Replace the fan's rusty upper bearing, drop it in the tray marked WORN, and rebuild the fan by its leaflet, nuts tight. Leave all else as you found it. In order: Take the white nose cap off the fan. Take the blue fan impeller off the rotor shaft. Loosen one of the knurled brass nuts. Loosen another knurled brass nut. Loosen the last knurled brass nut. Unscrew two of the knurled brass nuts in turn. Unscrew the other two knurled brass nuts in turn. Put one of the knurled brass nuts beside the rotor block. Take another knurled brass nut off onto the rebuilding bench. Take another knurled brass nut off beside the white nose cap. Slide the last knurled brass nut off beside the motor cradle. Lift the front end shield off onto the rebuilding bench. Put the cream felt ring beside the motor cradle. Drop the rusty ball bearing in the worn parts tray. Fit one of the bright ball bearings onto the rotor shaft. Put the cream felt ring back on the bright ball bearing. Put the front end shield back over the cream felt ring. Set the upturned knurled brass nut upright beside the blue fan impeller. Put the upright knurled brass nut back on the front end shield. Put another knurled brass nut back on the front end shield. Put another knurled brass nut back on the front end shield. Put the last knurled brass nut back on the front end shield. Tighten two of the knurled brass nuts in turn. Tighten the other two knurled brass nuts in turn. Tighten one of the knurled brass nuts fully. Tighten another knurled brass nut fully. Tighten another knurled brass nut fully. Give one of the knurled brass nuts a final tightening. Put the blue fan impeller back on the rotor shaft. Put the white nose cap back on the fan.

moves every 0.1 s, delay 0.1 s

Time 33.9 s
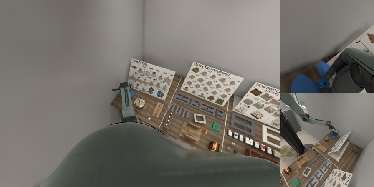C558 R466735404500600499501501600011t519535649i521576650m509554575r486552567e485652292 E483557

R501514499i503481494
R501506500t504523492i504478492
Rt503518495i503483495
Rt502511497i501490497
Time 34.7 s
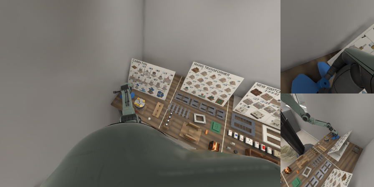C558 R466741403500600500501500600011t520535649i521576650m509554575r486552567e485650295 E483557

R500509500t502513497i502486496
Rt502516496i503484495
Rt501512497i502488496
Ri502488497
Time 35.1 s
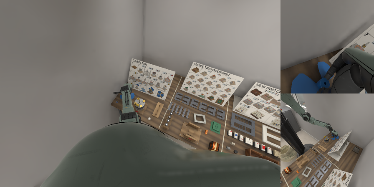C558 R466743403500600500501500600011t520535649i521576650m509554575r486552567e484649297 E483557

Rt501510498i501491498
Rt500504499i500496499
Rt500499500i500499500
Ri500501500
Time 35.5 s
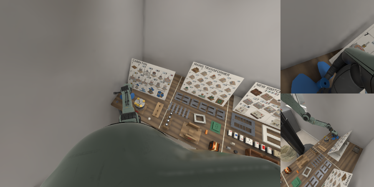C558 R466743403500600500501500600012t520534649i521577650m509554575r486552567e484649297 E483557

Rt500499500
Ri500501500
Rt500498500i500502500
Rt500494500i499507500m500499503r500499503
Rt500490500i499510499m500498508r500498507
Rt500493500m499499510r500497508
